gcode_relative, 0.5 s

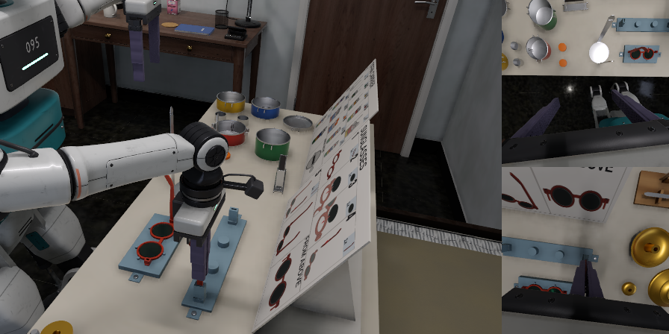R 522 -241 82, 0 0 -100, -16 -99 0, 3. L 309 211 292, 0 0 -100, 0 -100 0, 128. Camera 611 -797 659, -2 85 -53, 99 7 8

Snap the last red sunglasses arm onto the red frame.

T1 G91 G1 X1.5 Y-0.2 Z13.4 A0.0 B0.0 C0.0 S0.3
